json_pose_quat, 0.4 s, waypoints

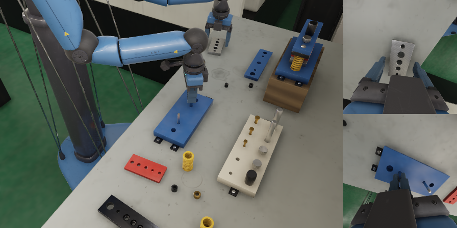R 429 -20 64, 0 0 -100, 50 -87 0, 9. L 389 386 31, 0 0 -100, -99 -13 0, 78. Base. Camera 672 -741 789, -28 63 -73, 91 41 0
{"right": {"position": [0.429, -0.020, 0.064], "rotation": [0.002, 0.966, 0.257, 0.002], "gripper": 0.009}, "left": {"position": [0.389, 0.386, 0.031], "rotation": [0.000, 0.753, -0.658, 0.000], "gripper": 0.078}, "base": [0.000, 0.000, 0.000]}

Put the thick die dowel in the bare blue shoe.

{"right": {"position": [0.429, -0.020, 0.062], "rotation": [0.000, 0.967, 0.256, 0.002], "gripper": 0.000}, "left": {"position": [0.391, 0.387, 0.015], "rotation": [0.000, 0.756, -0.655, 0.000]}}
